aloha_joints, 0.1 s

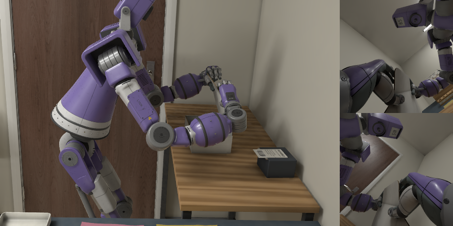R joints 53 25 -21 82 137 -77 -84, 465 -31 246, -5 94 -34, -12 34 93, 42, tips 16 18 125, 21 76 125, 4 75 125, -12 76 121. L joints 41 16 12 90 121 -91 -69, 450 135 247, 11 -93 -34, 5 35 -94, 42, tips 15 -18 125, 21 -76 125, 4 -75 126, -13 -76 122. Torso joints 475. Base. Camera 222 -1705 748, 2 94 -33, 100 0 6
[0.720, 0.287, 0.217, 1.573, 2.106, -1.594, -1.212, 0.44, 0.015, -0.018, 0.125, 0.021, -0.076, 0.125, 0.004, -0.075, 0.126, -0.013, -0.076, 0.122, 0.919, 0.432, -0.375, 1.439, 2.388, -1.337, -1.464, 0.44, 0.016, 0.018, 0.125, 0.021, 0.076, 0.125, 0.004, 0.075, 0.125, -0.012, 0.076, 0.121, 0.475, 0.000, 0.000, 0.000]

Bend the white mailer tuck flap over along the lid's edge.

[0.721, 0.288, 0.217, 1.572, 2.106, -1.596, -1.214, 0.43, 0.013, -0.019, 0.125, 0.021, -0.075, 0.125, 0.004, -0.075, 0.126, -0.013, -0.076, 0.122, 0.920, 0.431, -0.375, 1.436, 2.389, -1.340, -1.466, 0.43, 0.015, 0.019, 0.124, 0.021, 0.075, 0.125, 0.004, 0.075, 0.125, -0.012, 0.076, 0.121, 0.475, 0.000, 0.000, 0.000]
